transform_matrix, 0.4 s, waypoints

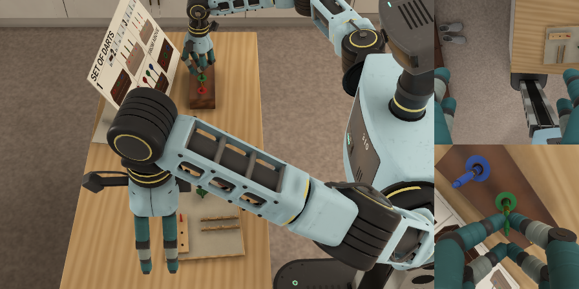R 459 -525 106, 5 6 -100, -79 62 0, 0, tips 18 -8 130, 19 8 131, -19 5 129, -19 -5 129. L 501 269 525, 0 0 -100, 0 -100 0, 112, tips 19 66 131, 19 -66 131, -19 -66 131, -19 66 131. Base. Camera 423 666 1194, -1 -63 -78, -100 3 -1
right matrix: -0.614 -0.788 0.048 0.459 -0.785 0.616 0.064 -0.525 -0.080 0.001 -0.997 0.106; gripper: 0.000; thumb: 0.018 -0.008 0.130; index: 0.019 0.008 0.131; middle: -0.019 0.005 0.129; ring: -0.019 -0.005 0.129
left matrix: 1.000 0.000 -0.001 0.501 0.000 -1.000 -0.001 0.269 -0.001 0.001 -1.000 0.525; gripper: 0.112; thumb: 0.019 0.066 0.131; index: 0.019 -0.066 0.131; middle: -0.019 -0.066 0.131; ring: -0.019 0.066 0.131
base: 0.000 0.000 0.000

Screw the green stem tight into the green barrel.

right matrix: -0.796 -0.602 0.070 0.463 -0.599 0.799 0.054 -0.529 -0.088 0.001 -0.996 0.102; thumb: 0.019 0.012 0.118; index: 0.019 -0.025 0.109; middle: -0.019 -0.023 0.110; ring: -0.019 0.023 0.110
left matrix: 1.000 0.000 -0.002 0.501 0.000 -1.000 -0.001 0.268 -0.002 0.001 -1.000 0.525
